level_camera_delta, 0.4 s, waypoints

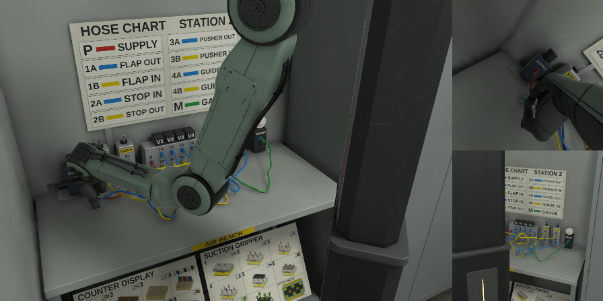R -400 703 995, 11 99 8, -41 -3 91, 0, tips 22 48 128, 27 60 130, 8 53 85, -13 49 75. Base. Camera 733, 0 46 89, 100 0 0

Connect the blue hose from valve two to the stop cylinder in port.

R496500508500500500500t504525482i504477482m500500493r500501495
